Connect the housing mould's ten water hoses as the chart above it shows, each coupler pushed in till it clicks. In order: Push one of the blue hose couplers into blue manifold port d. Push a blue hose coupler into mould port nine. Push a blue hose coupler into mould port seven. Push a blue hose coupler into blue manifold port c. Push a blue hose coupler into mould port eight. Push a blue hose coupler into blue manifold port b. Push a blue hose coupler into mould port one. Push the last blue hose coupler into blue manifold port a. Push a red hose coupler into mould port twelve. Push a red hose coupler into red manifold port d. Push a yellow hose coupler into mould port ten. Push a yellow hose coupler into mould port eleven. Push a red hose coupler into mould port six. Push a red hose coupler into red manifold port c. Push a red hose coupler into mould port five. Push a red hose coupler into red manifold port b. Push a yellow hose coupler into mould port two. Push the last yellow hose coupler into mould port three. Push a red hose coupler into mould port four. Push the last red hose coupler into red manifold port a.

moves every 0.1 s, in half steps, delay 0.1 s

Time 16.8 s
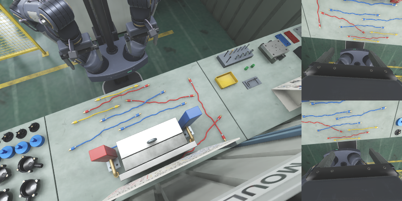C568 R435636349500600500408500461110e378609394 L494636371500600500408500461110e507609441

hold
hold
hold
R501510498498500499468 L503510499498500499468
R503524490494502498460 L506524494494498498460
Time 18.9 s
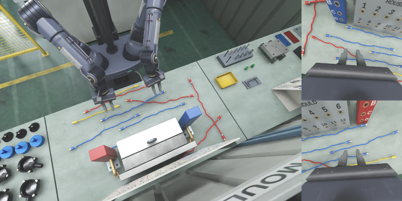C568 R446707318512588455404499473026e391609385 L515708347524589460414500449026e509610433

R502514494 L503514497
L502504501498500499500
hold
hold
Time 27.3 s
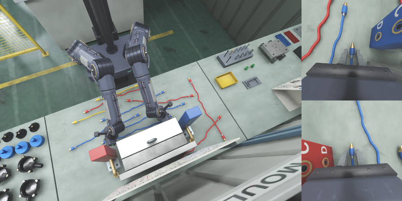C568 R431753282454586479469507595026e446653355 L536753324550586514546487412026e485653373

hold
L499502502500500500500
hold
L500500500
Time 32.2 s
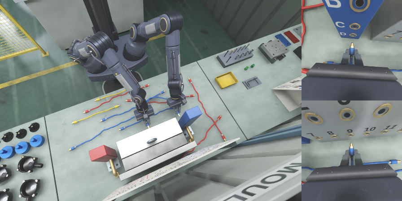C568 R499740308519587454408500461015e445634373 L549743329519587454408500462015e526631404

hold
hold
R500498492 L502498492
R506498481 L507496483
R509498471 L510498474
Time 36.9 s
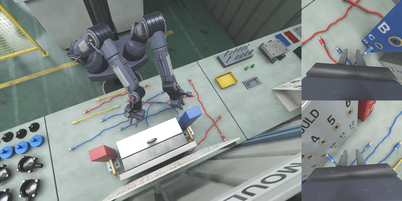C568 R476727303484587453408504538026e446630382 L556735336547586482464500407026e505627396

R456516505500538500500 L507508525500462500500
R459520504498538499500 L509508524500462500500
R461522505499538497500 L506510523500460500500
R463526503499538497500 L507510523500460500500
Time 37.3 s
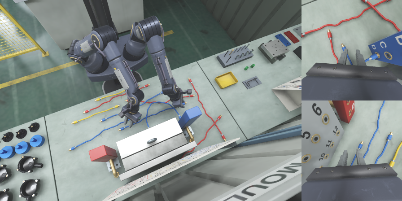C568 R467731304472586458422505562026e449633382 L558737341550587495491500400026e501629392

R463528503498538499500 L506512523500462500500
R465532504498538499500 L506514523500462500500
R470530503498538499500 L506514521500462500500
R472528504498534499500 L505512516500466500500
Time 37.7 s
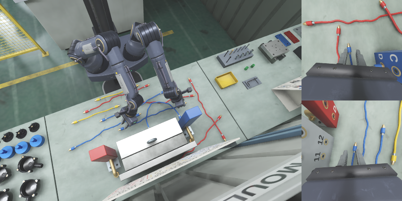C568 R460737304462586466442506581026e453638380 L560740346549587509519500402026e500633388

R478524504500528500500 L502512513500472500500
R484516504501520498500 L501508511501480498500
R489510503500514500500 L500506508501486498500
R495504503
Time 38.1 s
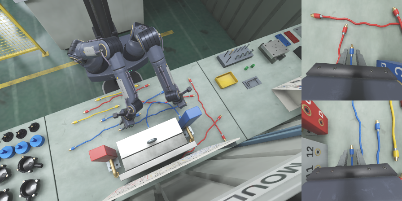C568 R456742305457586474458507591026e455643377 L561742348547586519537500407026e500637384

L499500502500498500500
L499498502
hold
hold
hold
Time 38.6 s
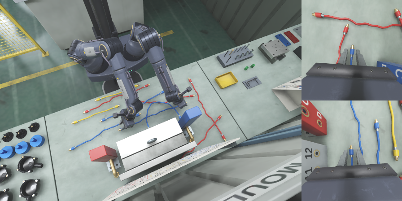C568 R456743305456586474460507591026e456644376 L561743348546586520539500408026e501638384

hold
L499498502
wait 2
R499512497 L500512500
R499526496501502498500 L500526500
R500540494 L501540498
R501542496 L500542500499500502500
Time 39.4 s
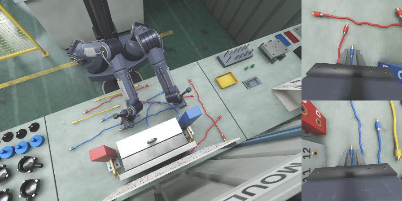C568 R456745304456586475460506591026e456646375 L561745348546586520539500408026e501640382

R501536498498500499500 L499536502
R500524500 L499524502
R498512499
hold
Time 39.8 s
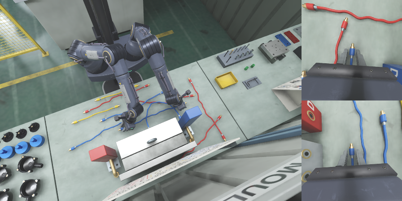C568 R457753304456586475461507592026e458651373 L562753348546587520539500408026e502645379

L497500501
R497502501500500500474 L498500499500500500474
hold
hold
hold
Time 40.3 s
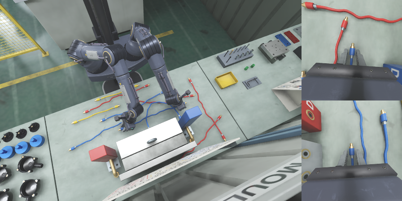C568 R457753304456586475461507592026e458651373 L561753348546587520539500408026e502645379

hold
hold
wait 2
R499494502 L497492501
R501484503 L494484500
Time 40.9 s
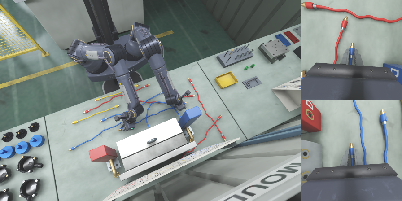C568 R457753304456586475461507592015e458651373 L561753348546587520539500408015e502645379

R503464509500498500500 L489464503500502500500
R505446516502496501500 L483444507501506498500
R501428530502492501500 L478426518500508500500e490442541
R493420542502488501500 L474418532500512500500e487430555
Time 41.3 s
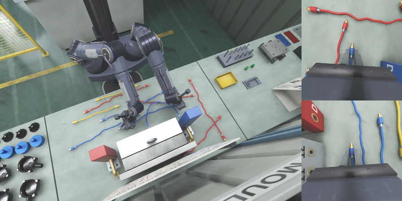C568 R458747305457586474459507591015e457647376 L560747348546587519537500407015e500640382

R484422558504486501500 L470420549500514500500e483424568
R474428571506484502500 L467426567500518500500
R464442583505484504500 L463442585500518500500
R460456590503482503500 L463456593500518500500
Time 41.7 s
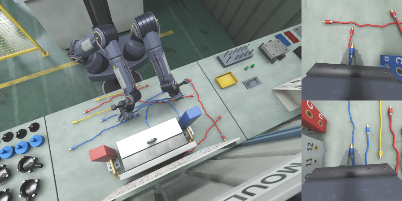C568 R455731316459587472450504587015e450631387 L554731358548587513527500404015e496624397

R468466584503480503500 L467464586502518501500
R483468570503478503500 L475468568502522501500
R509468545503474503500e460470534 L484468537503526499500
R535464521501470503500 L493464508500530500500
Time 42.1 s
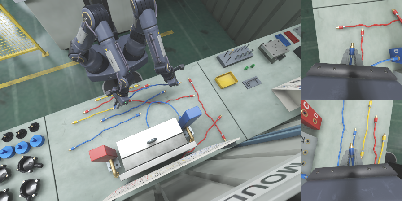C568 R449723333462587468438501578015e440620401 L547723375549587506513500401015e493612415

R563464501502464501500 L500460481500536500500
R581466487500462500500 L505462464500538500500
R591472482500460500500 L507468450500540500500
R592480480500460500500 L506478445500540500500
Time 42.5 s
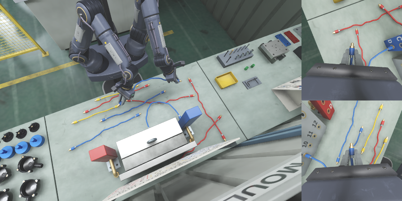C568 R460716334469587460421500561015e437617403 L547716372549587494488500401015e497609426

R592490480501460498500 L509492444500540500500
R594498481501460498500 L509504442498540499500
R591510482499460497500 L509514444498540499500
R592518480499460497500 L509520444498540499500
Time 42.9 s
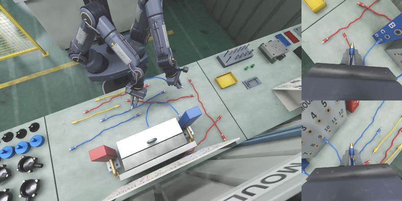C568 R480714330482587454407499536015e440620400 L549714361546587481460500408015e501610426

R588528479500460500500 L510524447500540500500
R586536478500460500500 L512528449500540500500
R582544479501458498500 L512530449500540500500
R577550480501458498500 L513530450498540499500
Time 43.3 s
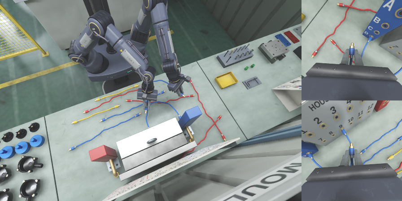C568 R499719326495587450400499508015e448627394 L552719349538587468436501424015e508614420

R572554478501460498500 L513530452497540501500
R567558479499462497500 L512530454499540502500
R558556480499464497500 L511526457500536500500
R549550484501470498500 L507522464500530500500
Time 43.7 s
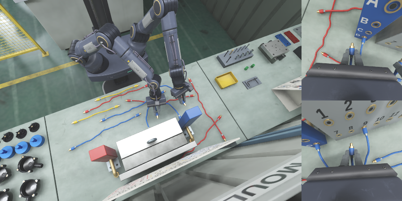C568 R515731321510587451402500479015e454637385 L555726338527587458416500445015e521620416

R531534489501478498500 L504514474498522499500
R519522493500486500500 L503510484498514499500
R507508498
R502502501500498500500 L498500499500502500500
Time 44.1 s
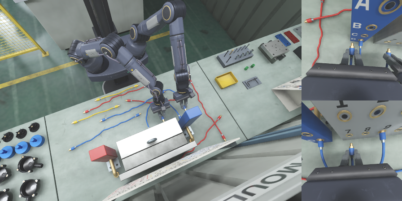C568 R523739318519587454407500462015e457644379 L557730332520587454408500460015e530626415

hold
hold
R496498501
hold
R499498496
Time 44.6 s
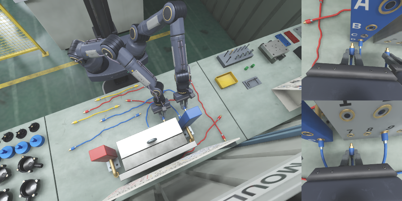C568 R523740318519587454408500461015e457644379 L557730332519587454408500461015e530626415

R504498487
R507498477
R509498471
R509498471
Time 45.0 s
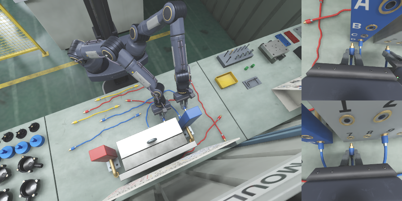C568 R524740315519587454408500462015e457646377 L557730332519587454408500461015e530626415

R508498475
R506496479
R505498476
R505498476
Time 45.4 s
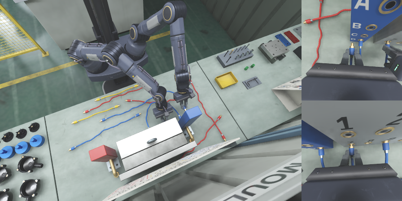C568 R527740311519587455408500462015e457650373 L557730332519587454408500461015e530626415

R508498475
R508498475
hold
hold
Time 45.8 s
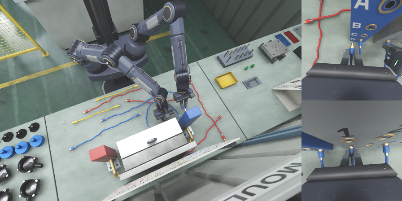C568 R527740309518588456408499462015e458652371 L557730332519587454408500461015e530627415

hold
R502496488
R500496494
R496496501
R494496505
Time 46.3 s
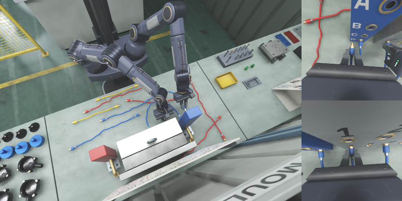C568 R527740309518588455408500462015e457651371 L557730332519587454408500461015e530627415

R494496506
R494496505498500499500 L495496503
hold
hold
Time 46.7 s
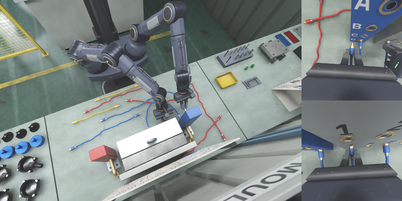C568 R527740309520587454408500461015e457650372 L557730332519587454408500461015e530626415

R494496505500500500511
hold
hold
hold
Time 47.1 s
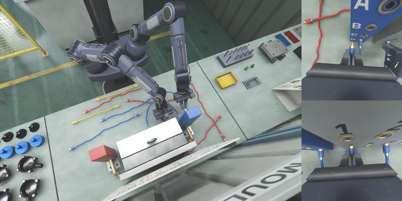C568 R527740309520587454408500461025e457650372 L557730332519587454408500461015e530626415

R497496503
R496492505
R493484508 L496498499
R479474512 L487498496
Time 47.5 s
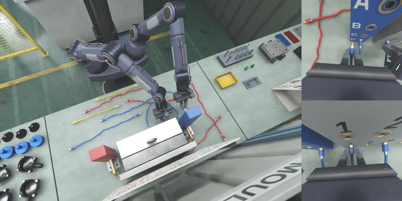C568 R526739310520587454408500461026e457649373 L557730332519587454408500461015e530626415

R464466516 L477498493
R451462516 L466498489
R449466516 L464498489
R457476510 L468498488
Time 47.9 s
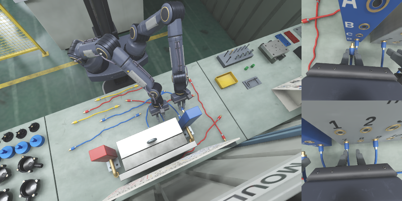C568 R519732313520586454408500461026e453641376 L552730330519587454408500461015e528626413

R467486506 L475498492
R482494505
L494498500
hold
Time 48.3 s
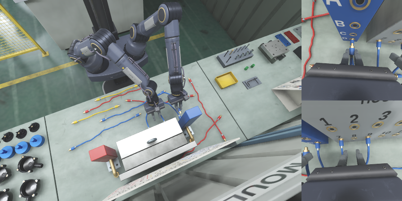C568 R514730314520587454408500461026e448635377 L549731329520587454408500461015e524625411

R498498499
L498498499
L500498492
L504498480
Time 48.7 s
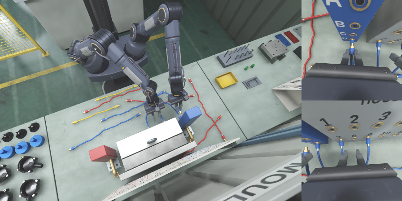C568 R514730314520587454408500461026e448635377 L549730328519587454408500461015e524625411

L509496471
R497498501 L512496468
L511498472
L507498477
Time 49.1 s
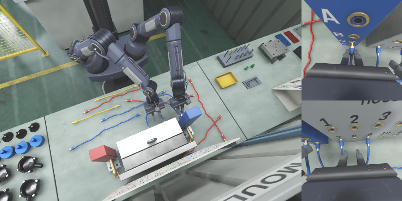C568 R514730314520587454408500461026e448635377 L551730322519587454408500461015e526628408

L506496479
L508496475
L508496475
L508498473
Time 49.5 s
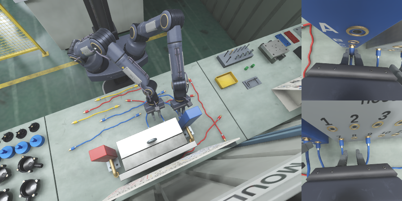C568 R514730314520587454408500461026e448635377 L552730320519588456408500461015e528630406

L506496481
hold
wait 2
L502496486
L500496494
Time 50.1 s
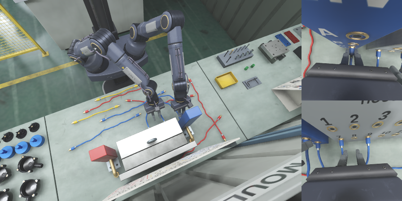C568 R514730314520587454408500461026e448635377 L552731320519588456408500461015e528631405

L496496499
L494496505
L494496505
hold
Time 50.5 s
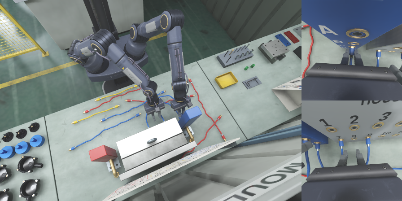C568 R514730314520587454408500461026e448635377 L552731320519587454408500461015e527630406

hold
hold
L494496505500502500511
hold
hold
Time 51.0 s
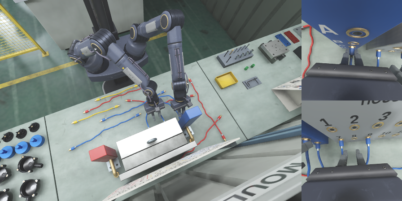C568 R514730314520587454408500461026e448635377 L552731320519587454408500461016e527630406

hold
L497498501
L497492503
R494498500500502500500 L493484508500498500500
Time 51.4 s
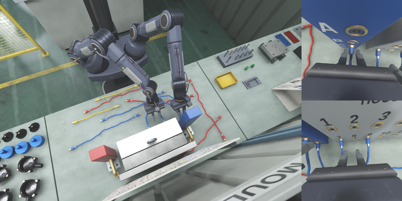C568 R514730314520587454408500461026e448635377 L552730320519587454408500462026e527630407

R482498497500506500500 L486478512500494500500
R467498492500510500500 L477474514500488500500
R444500485500516500500 L463474512500480500500
R423502478500522500500 L453480511501474498500
